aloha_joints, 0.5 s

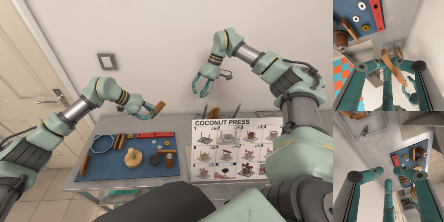R joints 98 61 -82 80 -117 123 50, 511 -404 289, 1 27 -96, -33 91 25, 24, tips 0 -20 147, 17 10 147, -18 10 147. L joints 74 9 -65 82 -116 83 40, 527 -150 233, -2 -68 -73, 100 -4 1, 7, tips 0 15 147, 6 -7 143, -7 -7 143. Torso joints 439. Base. Head -24 41. Camera 104 -37 632, 68 -30 -66, -41 -91 0
[1.294, 0.154, -1.132, 1.439, -2.024, 1.448, 0.699, 0.05, 0.000, 0.015, 0.147, 0.006, -0.007, 0.143, -0.007, -0.007, 0.143, 1.711, 1.068, -1.435, 1.388, -2.041, 2.146, 0.872, 0.17, 0.000, -0.020, 0.147, 0.017, 0.010, 0.147, -0.018, 0.010, 0.147, 0.439, 0.000, 0.000, 0.000, -0.420, 0.722]

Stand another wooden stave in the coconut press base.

[1.282, 0.149, -1.109, 1.438, -2.014, 1.433, 0.713, 0.00, 0.000, 0.005, 0.142, 0.002, -0.001, 0.140, -0.002, -0.001, 0.140, 1.566, 1.026, -1.261, 1.451, -1.724, 1.934, 0.385, 0.17, 0.000, -0.020, 0.147, 0.017, 0.011, 0.146, -0.017, 0.010, 0.147, 0.439, 0.000, 0.000, 0.000, -0.420, 0.722]
